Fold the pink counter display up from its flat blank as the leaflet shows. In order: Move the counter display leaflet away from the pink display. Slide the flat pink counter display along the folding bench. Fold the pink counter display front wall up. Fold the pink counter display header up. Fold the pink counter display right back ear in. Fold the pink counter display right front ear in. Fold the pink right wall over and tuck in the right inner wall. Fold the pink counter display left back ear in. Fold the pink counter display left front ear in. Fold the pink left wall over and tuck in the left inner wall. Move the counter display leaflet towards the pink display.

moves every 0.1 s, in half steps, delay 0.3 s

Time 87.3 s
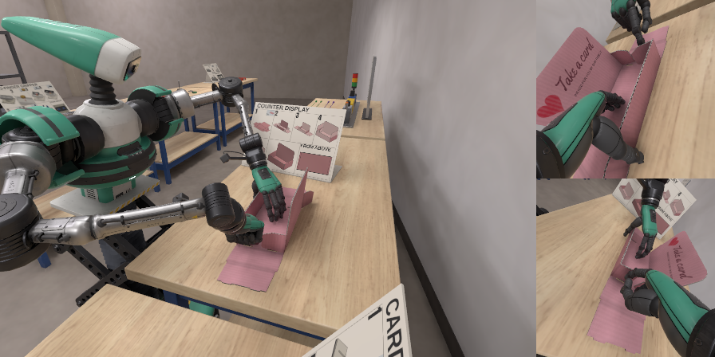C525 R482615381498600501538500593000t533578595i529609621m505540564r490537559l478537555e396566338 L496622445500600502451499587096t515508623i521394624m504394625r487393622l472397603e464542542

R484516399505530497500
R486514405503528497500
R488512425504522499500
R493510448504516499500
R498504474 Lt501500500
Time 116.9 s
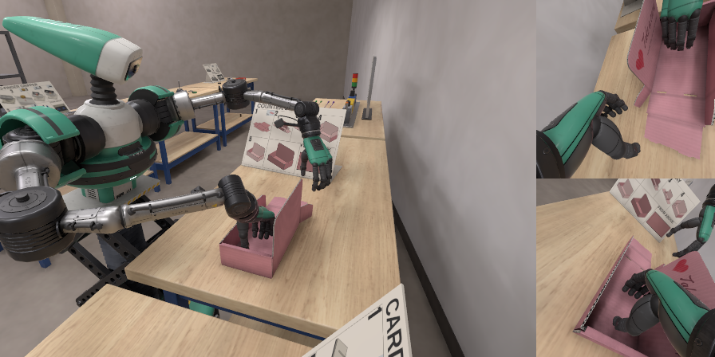C525 R489618396499600500536501593053t515513624i521581625m504581625r487582622l473583609e406565344 L533599453492598519461479590067t515494624i521412625m504412625r487412622l472410609e470542525

hold
hold
L498498500
R498498500 L497498503
R498496500 L495496503
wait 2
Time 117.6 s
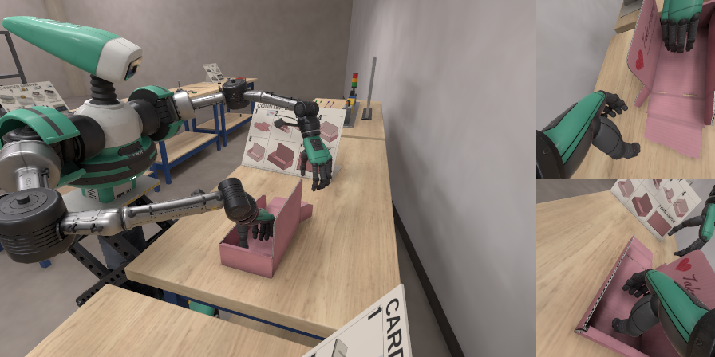C525 R489619396499600500535501594057t515511624i521583625m504583625r487583622l472585609e406566344 L533599453492598519461479590067t515494624i521412625m504412625r487412622l472410609e470542525

L500500500
hold
Lt505498501i500496500m500499500
Lt531481500i501484497m500489501r500496500l500499500
Lt552455487i503462486m500468498r499484498l498495498
Lt550433468i504458481m500448486r497465493l493482491
Lt518425454i504467480m500454482r496452479l489472481
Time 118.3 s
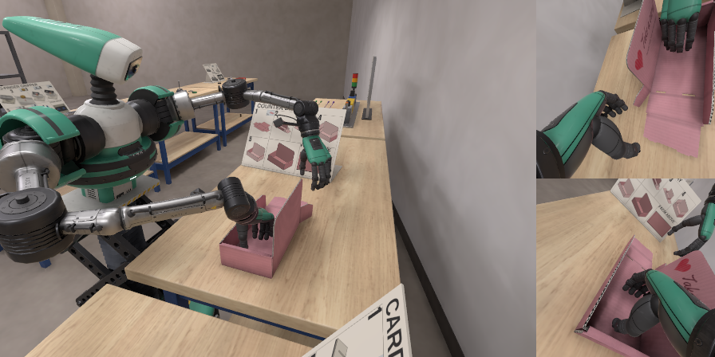C525 R489618396499600500535501594057t515511624i521583625m504583625r487583622l472585609e406565344 L532599453492598519461479590067t518493625i521410625m504411625r487411622l472410609e470542526

Lt490441460m500472484r496463479l490474480
Lt482467477i501493493m501489491l494485486
Lt489488492i501498499m501498498
Lt495502505i502505505m500525514r500508507l500500499
Lt494511513i502517513m500580513r503552522l503524515
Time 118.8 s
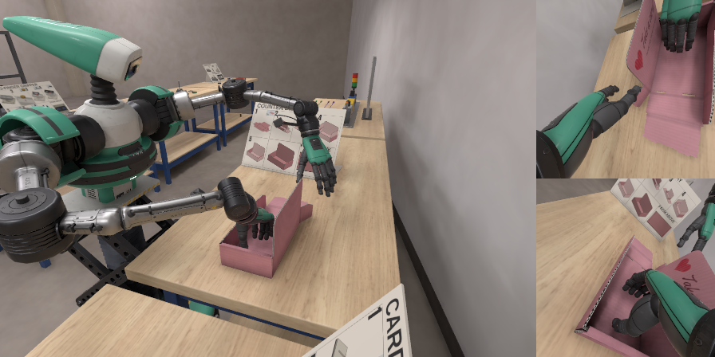C525 R489618396499600500535501594057t515511624i521583625m504583625r487583622l472585609e406565344 L532599453492598519461479590035t569409582i526363604m504354610r483363605l462384593e470542526

Lt486518517i503519514m501604473r507596499l511566511
Lt479520516i501522513m501578445r507591457l516581478
Lt482513507m501531449r501553442l513557454
Lr500511460l509520460
Lt496502499i500503502m500500493r501500484
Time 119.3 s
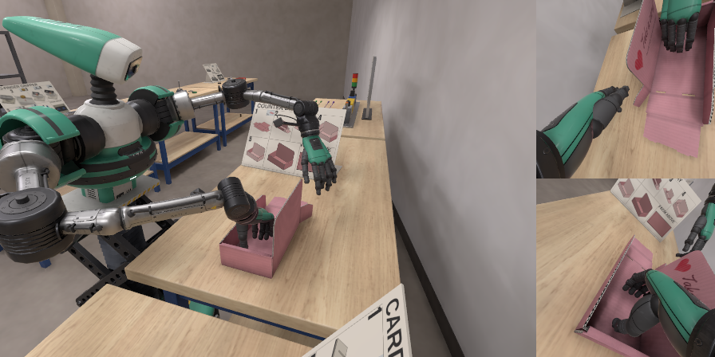C525 R489618396499600500535500594057t515511624i521583625m504583625r487583622l472585609e406565344 L532599453492598519461479590000t551407587i528375613m504430619r489411621l465406603e470542526

Lt499502500m500499494l501499495
R500504500 Lt500502501r500500498l500500498
R500512498500502500500 Lt500502501i500501500r500500498l500500498
R502520498500504500500 Ll500500498
R502522498500504500500
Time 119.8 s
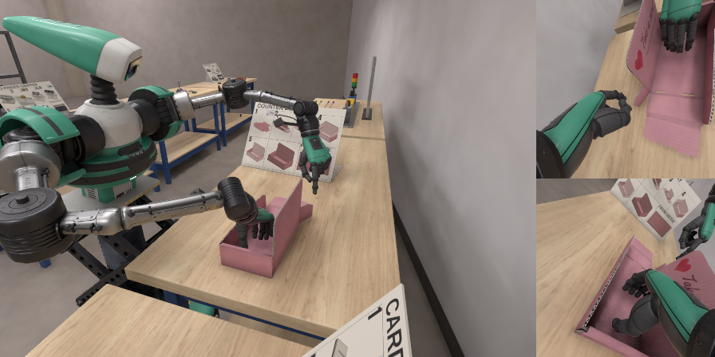C525 R489618396499600500535501594057t515511624i521583625m504583625r487583622l472585609e406565344 L532599453492598519461479590000t533420594i529389621m505460566r490463560l478463558e470542526

R502522498500504500500
R503520497500504500500
R502522498500504500500e500502500
Ri499500500
Rt500501501
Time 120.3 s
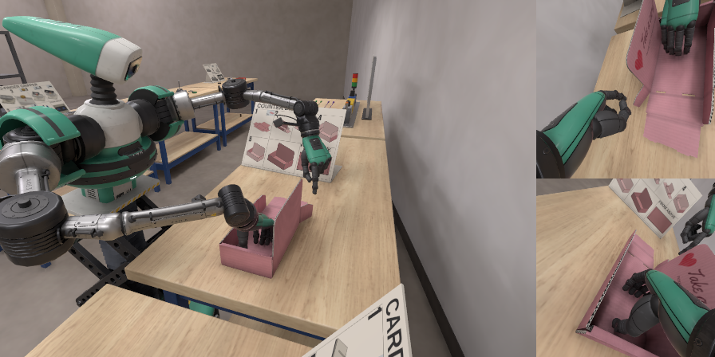C525 R490622396500600500538500592057t515511624i522583625m504583625r487584622l472585609e406567344 L532599454492598519461479590000t533422595i529390621m505460563r490463558l478463555e470541526

Ri498501500m501500501
hold
R499524496 L503512495
R499526496 L506532489500502500500
R499528496t499502500 L506550482500504500500
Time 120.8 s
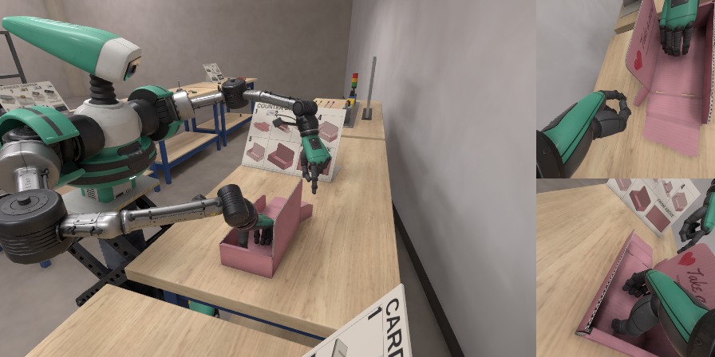C525 R490622396500600500540500592058t516510624i521582625m504583625r487584622l472585609e406566344 L532599454492598519461479590000t533422595i529390621m505460563r490463558l478463555e470542526

L506556480500504500500
Rt498503500i500501501m499501501 L508556482500504500500
L508556482500504500500
L503548487500498500500
Ri501501500 L495534495500488500500e501502504
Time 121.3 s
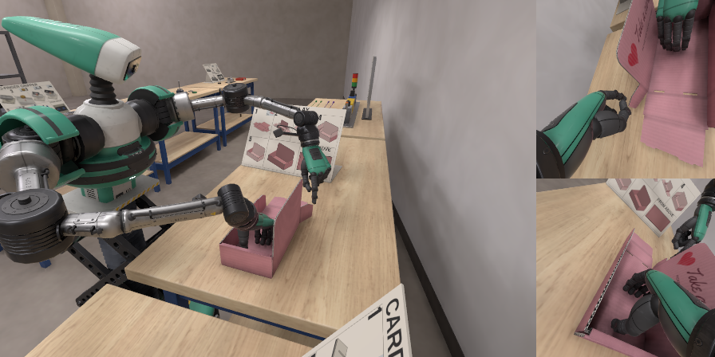C525 R490622396500600499540501592058t516509624i520583625m505582625r487584622l472585609e406566344 L532608451492598519463479591000t533422595i529390621m505460563r490463558l478463555e471546523

L487520505500476500500e496482519
L480508511500468500500e491476533
Rt497504500 L473502516500468500500
Ri501501500 L466500522500476500500
L462502523498484498500
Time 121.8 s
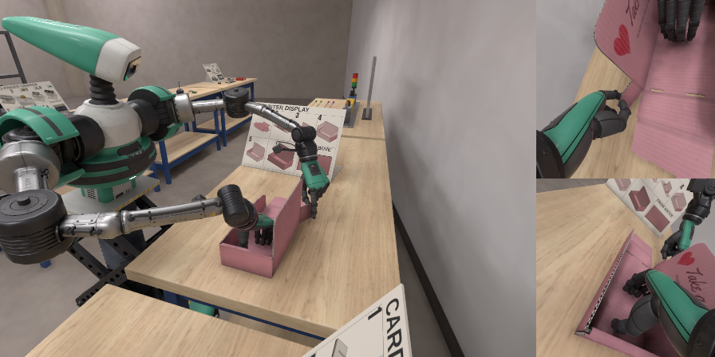C525 R490622396500600500540500592058t516510624i520583626m504583625r487584622l472585609e406567344 L530618449490598519453479586000t533422595i529390621m505460563r490463558l478463555e471547524

Ri501501500 L457504520495490497500
Rt496504500 L454504512495496497500e481486543
L451504502493498495500e483486534
L453506490492498493500
L457510479492496493500
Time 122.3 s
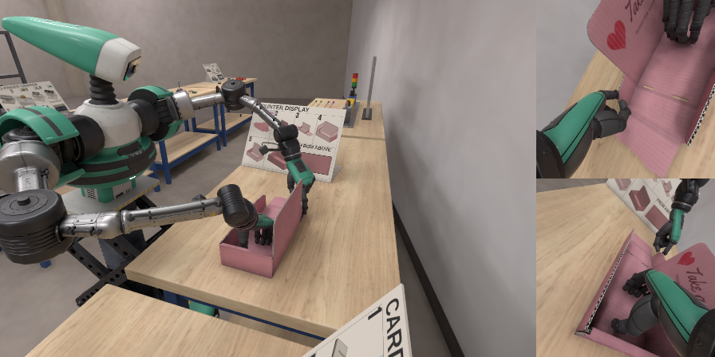C525 R490622396500600500540500592058t516510624i521583625m504583625r487584622l472585609e406567344 L520618455489598514439482577000t533422595i529390621m505460563r490463558l478463555e467544535

Rt496505500m499501501 L463512471490494494500
L468514464488494490500
L475516458487494488500i501501500
L484516454487492488500
L495514450488492490500i502500500
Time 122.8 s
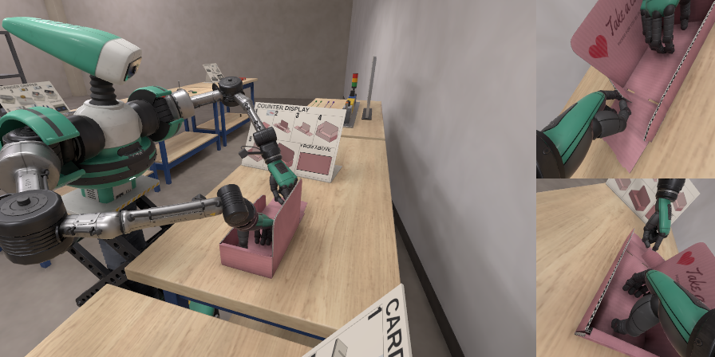C525 R490622396500600500540500592058t516510624i521583625m504583625r487584622l472585609e406567344 L508620451495600506435492576000t533422595i528390621m505460563r490463558l478463555e464542541

L507510447492494493500
Rt496506500 L517506453497496497500
L521504465i501498499e513498464
L520504477498498500500e509498474
L512502489
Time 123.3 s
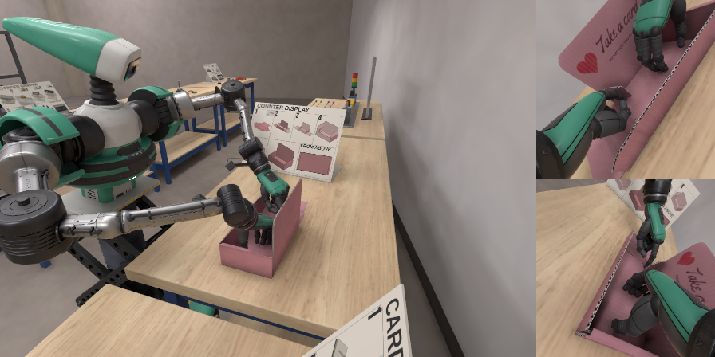C525 R490622396500600500540500592058t515510624i521583625m504583625r487584622l472585609e406567344 L504623439505600496430506571000t533422595i529391622m505460563r490463558l478463555e467545536

Rt495506500i500499500 Li500498499
Li499498500
hold
hold
Li499498499
